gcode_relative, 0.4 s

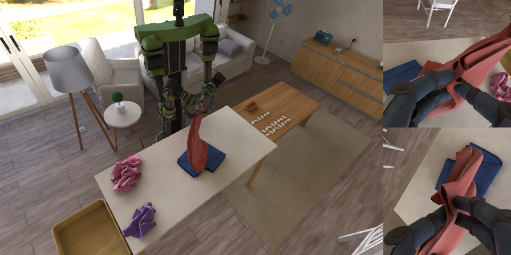R 539 -191 1247, 33 22 -92, -56 -74 -38, 0, tips 0 -2 144, 12 14 145, -12 14 146. L 485 -57 1205, 64 -47 -62, -33 -88 33, 0, tips 0 16 143, 12 0 145, -12 2 145. Base. Camera 1282 -689 2140, -56 36 -75, 50 87 5

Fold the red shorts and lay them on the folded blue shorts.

T1 G91 G1 X23.8 Y10.1 Z27.9 A0.0 B-0.9 C0.1 S0.2
T2 G91 G1 X22.6 Y9.8 Z28.3 A1.6 B-1.2 C2.9 S0.0
